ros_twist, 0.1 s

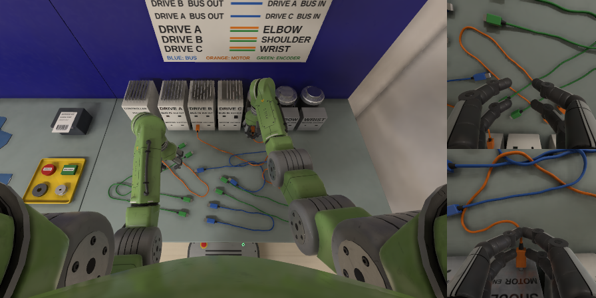R 583 -135 891, -7 0 -100, 0 100 0, 0, tips 18 -3 146, 18 6 147, -18 12 145, -18 -14 146. L 412 211 944, 2 0 -100, 1 100 0, 29, tips 19 22 147, 18 -22 147, -18 -23 147, -18 23 146. Base. Head 0 62. Camera 98 1 1650, 47 0 -88, 0 -100 0

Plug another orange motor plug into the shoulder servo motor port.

right_twist: {linear: {x: 0.016, y: -0.003, z: 0.010}, angular: {x: 0.00, y: 0.00, z: 0.00}}
right_gripper: {position: 0.000}
right_thumb: {thumb_x: 0.000, thumb_y: 0.000, thumb_z: 0.000}
right_index: {index_x: 0.000, index_y: 0.000, index_z: 0.000}
right_middle: {middle_x: 0.000, middle_y: 0.000, middle_z: 0.000}
right_ring: {ring_x: 0.000, ring_y: 0.000, ring_z: 0.000}
left_twist: {linear: {x: 0.000, y: 0.000, z: 0.000}, angular: {x: 0.00, y: 0.00, z: 0.00}}
left_gripper: {position: 0.029}
left_thumb: {thumb_x: 0.000, thumb_y: 0.000, thumb_z: 0.000}
left_index: {index_x: 0.000, index_y: 0.000, index_z: 0.000}
left_middle: {middle_x: 0.000, middle_y: 0.000, middle_z: 0.000}
left_ring: {ring_x: 0.000, ring_y: 0.000, ring_z: 0.000}
cmd_vel: {linear: {x: 0.000, y: 0.000}, angular: {z: 0.00}}
head: {pan: 0.00, tilt: 0.00}
